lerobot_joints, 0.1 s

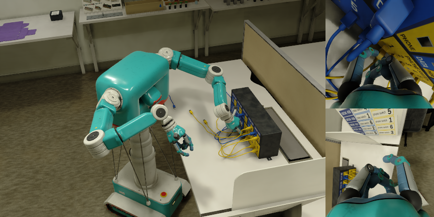R joints 64 78 -38 118 -112 82 53, 532 -336 1023, 64 0 -77, -77 0 -64, 0, tips 0 18 96, 19 0 123, 0 -16 68, -18 0 123. L joints 70 32 -75 82 -139 91 108, 580 207 756, 41 41 -82, 61 54 58, 0, tips 0 -18 96, 12 0 121, 0 16 67, -11 0 121. Torso joints 359. Base. Camera 1042 -1275 2014, -45 68 -58, 85 52 -7
{"right_j1.pos": 64.3, "right_j2.pos": 77.9, "right_j3.pos": -37.6, "right_j4.pos": 117.6, "right_j5.pos": -112.1, "right_j6.pos": 82.2, "right_j7.pos": 53.3, "right_grip.pos": 0, "right_thumb_x.pos": 0.0, "right_thumb_y.pos": 17.8, "right_thumb_z.pos": 95.8, "right_index_x.pos": 18.5, "right_index_y.pos": 0.0, "right_index_z.pos": 123.3, "right_middle_x.pos": 0.0, "right_middle_y.pos": -15.8, "right_middle_z.pos": 67.9, "right_ring_x.pos": -18.2, "right_ring_y.pos": 0.0, "right_ring_z.pos": 123.4, "left_j1.pos": 70.2, "left_j2.pos": 32.3, "left_j3.pos": -75.2, "left_j4.pos": 81.7, "left_j5.pos": -139.0, "left_j6.pos": 91.3, "left_j7.pos": 108.5, "left_grip.pos": 0, "left_thumb_x.pos": 0.0, "left_thumb_y.pos": -17.9, "left_thumb_z.pos": 95.7, "left_index_x.pos": 12.1, "left_index_y.pos": 0.0, "left_index_z.pos": 121.1, "left_middle_x.pos": 0.0, "left_middle_y.pos": 16.2, "left_middle_z.pos": 67.1, "left_ring_x.pos": -11.3, "left_ring_y.pos": 0.0, "left_ring_z.pos": 120.9, "t1.pos": 358.8, "forward.pos": 0.0, "left.pos": 0.0, "turn_left.pos": 0.0}

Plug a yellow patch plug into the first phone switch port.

{"right_j1.pos": 64.3, "right_j2.pos": 77.9, "right_j3.pos": -37.6, "right_j4.pos": 117.6, "right_j5.pos": -112.1, "right_j6.pos": 82.2, "right_j7.pos": 53.3, "right_grip.pos": 0, "right_thumb_x.pos": 0.0, "right_thumb_y.pos": 23.8, "right_thumb_z.pos": 85.5, "right_index_x.pos": 18.3, "right_index_y.pos": 0.0, "right_index_z.pos": 123.3, "right_middle_x.pos": 0.0, "right_middle_y.pos": -16.0, "right_middle_z.pos": 75.6, "right_ring_x.pos": -18.1, "right_ring_y.pos": 0.0, "right_ring_z.pos": 123.5, "left_j1.pos": 70.3, "left_j2.pos": 32.3, "left_j3.pos": -75.2, "left_j4.pos": 81.1, "left_j5.pos": -139.0, "left_j6.pos": 90.8, "left_j7.pos": 107.9, "left_grip.pos": 0, "left_thumb_x.pos": 0.0, "left_thumb_y.pos": -23.3, "left_thumb_z.pos": 85.1, "left_index_x.pos": -1.2, "left_index_y.pos": 0.0, "left_index_z.pos": 113.8, "left_middle_x.pos": 0.0, "left_middle_y.pos": 16.2, "left_middle_z.pos": 75.3, "left_ring_x.pos": 1.7, "left_ring_y.pos": 0.0, "left_ring_z.pos": 113.7, "t1.pos": 358.8, "forward.pos": 0.0, "left.pos": 0.0, "turn_left.pos": 0.0}
